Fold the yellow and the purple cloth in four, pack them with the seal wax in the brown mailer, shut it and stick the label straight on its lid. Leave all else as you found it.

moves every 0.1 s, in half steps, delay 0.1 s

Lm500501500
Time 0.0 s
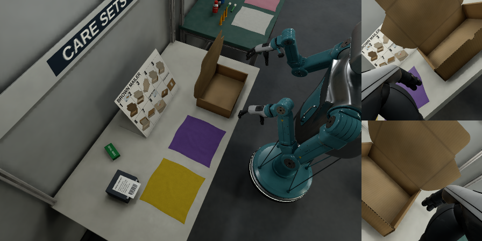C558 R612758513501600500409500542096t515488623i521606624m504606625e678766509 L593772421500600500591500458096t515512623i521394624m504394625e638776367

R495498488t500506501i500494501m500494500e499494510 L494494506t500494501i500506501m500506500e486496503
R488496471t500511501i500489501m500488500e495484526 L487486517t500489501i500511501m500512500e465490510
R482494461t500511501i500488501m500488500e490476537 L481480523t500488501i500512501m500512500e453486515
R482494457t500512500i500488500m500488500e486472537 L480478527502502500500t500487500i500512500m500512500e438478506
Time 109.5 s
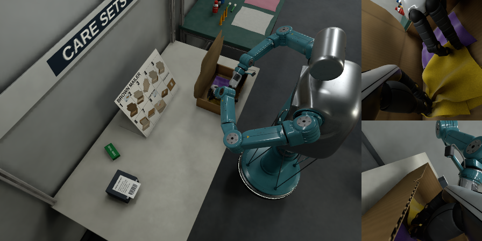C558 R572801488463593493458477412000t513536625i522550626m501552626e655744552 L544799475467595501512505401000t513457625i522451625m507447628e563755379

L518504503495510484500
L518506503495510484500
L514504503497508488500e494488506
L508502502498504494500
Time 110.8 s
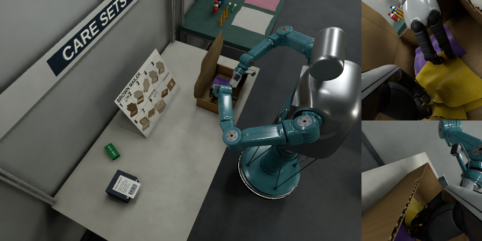C558 R572801488463593494458477412000t513536625i522550625m501552626e655744552 L548800476479598499505500400013t515465625i522438626m503435626e562753381

L492486502t500508500i499493500
L492476502i500499500m500500501
L490466505t499500500m500501500
L492460506500502500500i500502500m500501500
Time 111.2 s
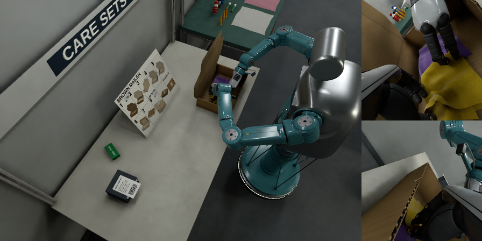C558 R572801488463593494458477412000t513536625i522550625m501552626e655744552 L547796477479598499505500400031t516476624i521429625m504430626e561751381

L499464514500512500500
L505472526502524500500
L514480533502536500500
L518484539502542500500
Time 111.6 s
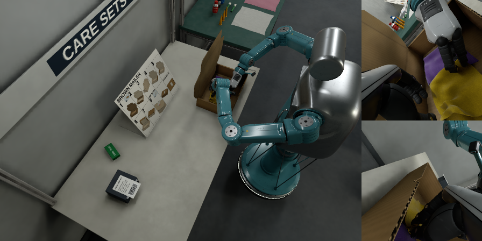C558 R572801488463593494458477412000t513536625i522550625m501552626e655744552 L547789481479598502493501400029t515476624i521431625m504431625e560747384

L522488543500546500500
L520488539500544500500
L513492525502528500500
hold
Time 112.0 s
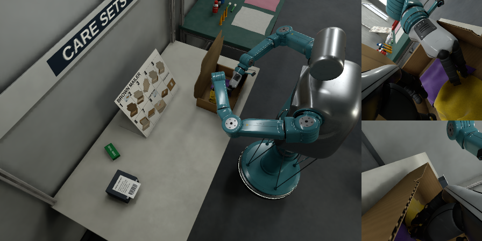C558 R572801488463593494458477412000t513536625i522550625m501552626e655744552 L552786489481598509462501407029t515476624i521431625m504431625e560745393

hold
hold
L497502482498476496500t500498500i500502500m500502500
L496502466496452494500t500496500i500504500m500505500
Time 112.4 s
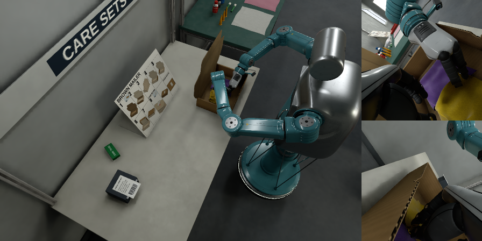C558 R572801488463593494458477412000t513536625i522550625m501552626e655744552 L552786489482598509462502407029t515476624i521431625m504431625e560745394

L494502458496442492500
L494500458496442492500t500496500i500504500m500505500
L496502460496442492500t500497500i500504500m500505500
L498502462496442492500t500497500i500504500m500505500
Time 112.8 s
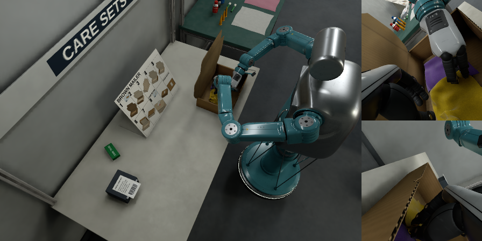C558 R572801488463593493458477412000t513536625i522550625m501552626e655744552 L551787480485599499503499400020t515471624i521436625m504437625e559746386

L502508464495442490500t500497500i500504500m500505500
L504514464495440490500t500496500i500504500m500505500e503510488
L508522463496440492500t500496500i500504500m500503500
L514526463496442492500t500496500i500504500
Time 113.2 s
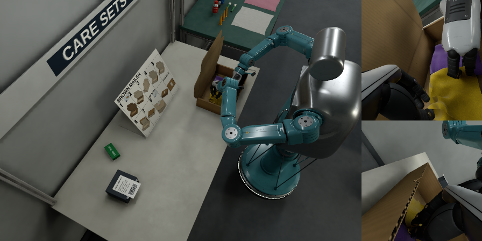C558 R572801488463593494458477412000t513536625i522550625m501552626e655744552 L551789472494599491545495411010t515467624i521440625m504443625e560748382

L518530465496442492500t500496500
L516530469496446492500t500495499i500503499m500502499
L511520481498466496500t500499500i500501500m500501500
Lt500497499i500503499m500501499
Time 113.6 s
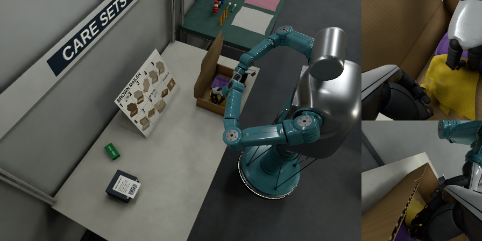C558 R572801488463593494458477412000t513536625i522550625m501552626e655744552 L555795465504599488575490435003t516462624i521444625m504444625e562753382

Lt501491497i500506498m500503499
Lt500500501i500499501m500499501
L500502500t499503501i500497501
L502514500m500498501
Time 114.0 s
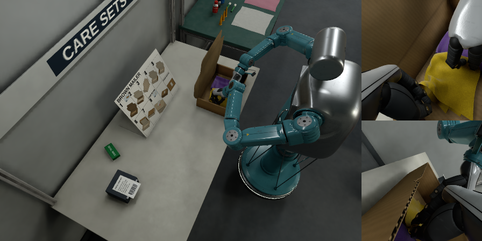C558 R572801488463593494458477412000t513536625i522550625m501552626e655744552 L555795465504599488577490437000t516460624i521446625m504445625e563754382

L502526502
L502534504
L502532504
L502520502
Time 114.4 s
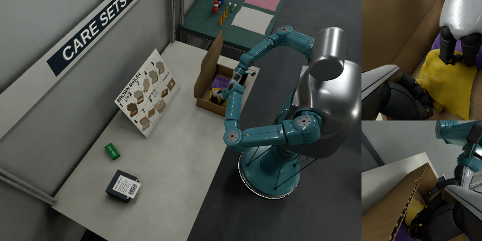C558 R572801488463593494458477412000t513536625i522550625m501552626e655744552 L556801465504599488577489437003t515463624i521444625m504444625e564756382

hold
hold
L500500500
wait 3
L500502500
hold
hold
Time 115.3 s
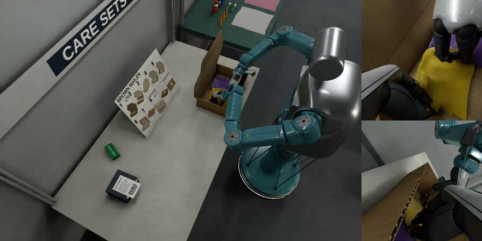C558 R572801488463593494458477412000t513536625i522550626m501552626e655744552 L556802465504599488577490436003t515463624i521444625m504444625e564758382

hold
L502502500
L506502498
L512502497
L514500497
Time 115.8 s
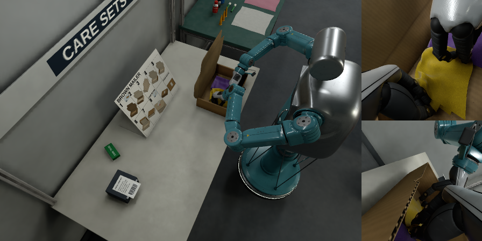C558 R572801488463593494458477412000t513536625i522550626m501552626e655744552 L557803465504599488577490436003t515463624i521444625m504444625e565758382

L514500497
L516502497
L516502495
L516502495
